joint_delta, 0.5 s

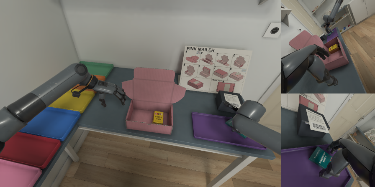R joints 37 66 -58 89 32 -69 96, 623 -440 811, 0 -1 -100, 62 -79 1, 73, tips 17 2 123, 28 92 125, 6 92 125, -13 40 66. L joints 33 60 -26 97 103 -69 -50, 581 217 923, 4 -16 -99, -24 96 -17, 80, tips 17 2 124, 28 -95 125, 6 -95 125, -17 -95 121. Torso joints 640. Base. Head 9 41. Camera 134 13 1403, 74 11 -66, 15 -99 0

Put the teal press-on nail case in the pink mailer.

R497484495480490508506501t500500500i500500500m500500500r500500499 L501500500500500500500499t500500500i500500500m500501500r500500500 B500500500 E500500
